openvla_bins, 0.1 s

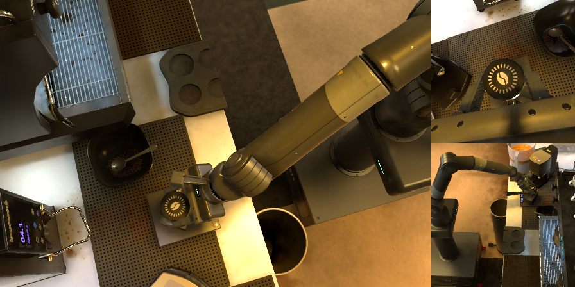R -88 136 886, -66 38 65, -27 -93 27, 63. Camera 1031, 2 -28 -96

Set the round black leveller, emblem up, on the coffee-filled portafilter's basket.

128 128 128 128 128 128 240
